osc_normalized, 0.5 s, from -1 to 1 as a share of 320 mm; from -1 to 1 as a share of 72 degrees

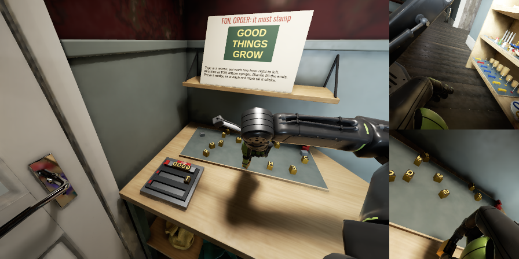R 368 -374 939, 0 0 -100, 51 -86 0, 8, tips 19 31 124, 15 64 125, 6 45 63, -10 43 56, -22 42 51. L -62 380 401, -65 52 -56, 66 75 -6, 96, tips 15 12 123, 21 -106 124, 4 -106 125, -13 -107 122, -28 -104 102. Base. Head -26 31. Camera 101 -41 1296, 77 -38 -51, -44 -90 0

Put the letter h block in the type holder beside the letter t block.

[0.132, 0.356, -0.002, -0.002, -0.003, 0.087, 1.00, -0.002, 0.013, -0.006, 0.003, -0.016, -0.006, 0.000, 0.000, 0.000, 0.000, 0.000, 0.000, 0.000, 0.000, 0.000, 0.001, 0.001, -0.001, 0.000, 0.000, 0.000, -1.00, 0.000, 0.000, 0.000, 0.000, 0.000, 0.000, 0.000, 0.000, 0.000, 0.000, 0.000, 0.000, 0.000, 0.000, 0.000, 0.000, 0.000, 0.000, 0.000, 0.000]
